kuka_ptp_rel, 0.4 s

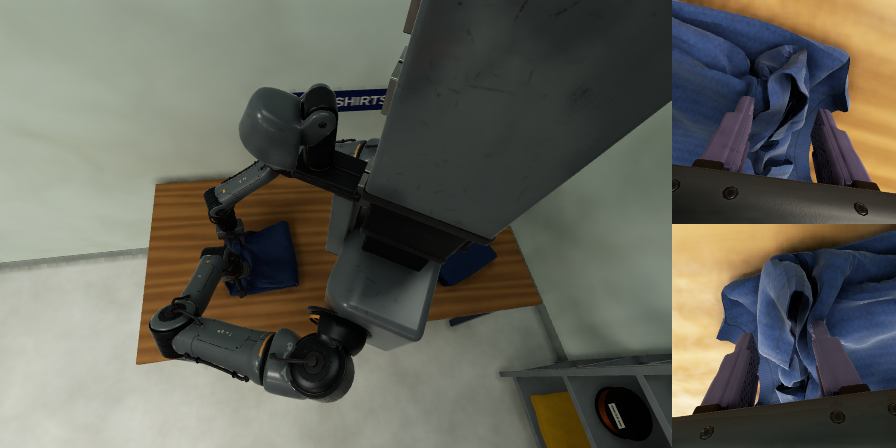R joints 68 3 -116 44 -54 9 11, 528 -77 69, -7 9 -99, -80 -59 0, 46. L joints 72 11 -121 78 -46 -12 104, 440 47 70, 6 -8 -99, 80 60 0, 51. Torso joints 609. Base. Camera 55 273 1271, 10 -44 -89, -93 -37 8

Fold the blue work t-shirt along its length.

R: PTP_REL {A1 0.08, A2 0.01, A3 0.27, A4 0.75, A5 0.17, A6 -0.92, A7 0.51}
R: GRIP(49.5)
L: PTP_REL {A1 0.08, A2 -0.21, A3 -0.09, A4 -0.64, A5 0.09, A6 0.54, A7 -0.74}
